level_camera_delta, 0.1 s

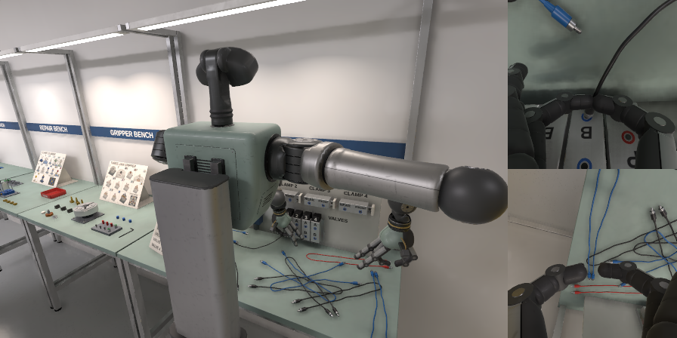R 406 574 730, 2 100 8, -99 0 14, 11, tips 0 -15 129, 23 102 130, 0 13 130, -23 102 130. L 111 737 1195, 13 97 20, -81 -1 59, 0, tips 0 9 129, 23 -78 145, 0 -6 130, -23 -88 141. Base. Camera 793, -2 31 95, 100 5 0

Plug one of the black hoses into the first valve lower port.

R501500501500500500501t500500500i500501499m500500499r500501499 L507499505501499500500t500488492i500500500m500519486r500499499 B500500500
